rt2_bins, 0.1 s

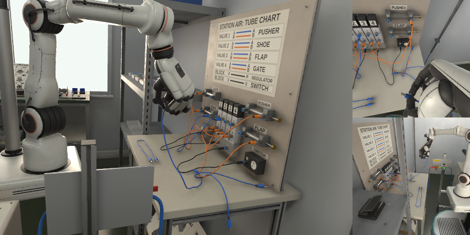R 423 -269 1132, -10 51 -85, 71 -56 -42, 0, tips 25 53 154, 27 78 157, 9 64 89, -14 61 79, -31 60 72. Base. Camera 74 -988 1311, 46 85 -24, 88 -46 8

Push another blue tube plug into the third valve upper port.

0 144 133 122 130 132 115 255 128 128 128 128 128 128 128 128 128 128 128 128 128 128 128 128 128 128
